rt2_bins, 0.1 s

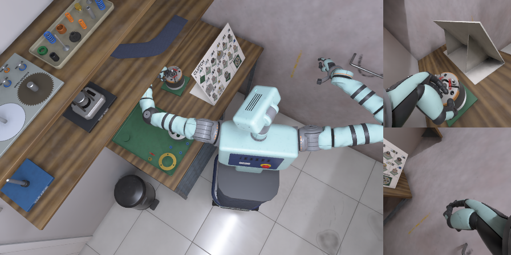R 440 -315 1163, 26 2 -97, 96 9 26, 0, tips 28 65 80, 24 92 102, 4 34 54. L 429 519 986, -27 -18 -94, -89 41 18, 6, tips 15 -26 91, 15 -52 91, 5 -36 62. Base. Camera -359 153 2351, 33 12 -93, 12 -99 -8

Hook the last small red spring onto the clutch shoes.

0 128 128 128 128 128 128 255 128 128 128 128 128 128 128 128 128 111 130 122 129 125 130 239 128 128 128 128 128 128 128 128 128 128 128 128
